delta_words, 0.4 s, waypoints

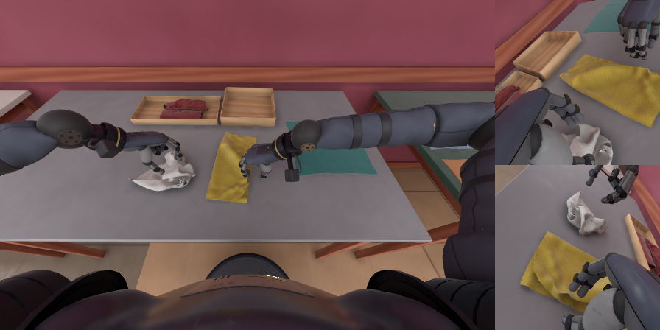R 23 461 290, -5 100 1, -97 -5 24, 27, tips 15 26 124, 23 68 125, 7 68 125, -10 40 66, -21 39 60. L -236 402 293, 18 98 -11, -59 2 -81, 44, tips 15 -17 124, 23 -77 125, 7 -77 125, -10 -40 66, -21 -39 59. Base. Head 0 54. Camera 521, 0 81 58, 100 0 0

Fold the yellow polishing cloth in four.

R left 3 up 2 near 1 cw 4 open 7t500494500i500505500m500506500r500500499l500500500 L right 3 down 1 near 1 open 1t500500500i500500500m500500500r500500500l501500500 B500500500
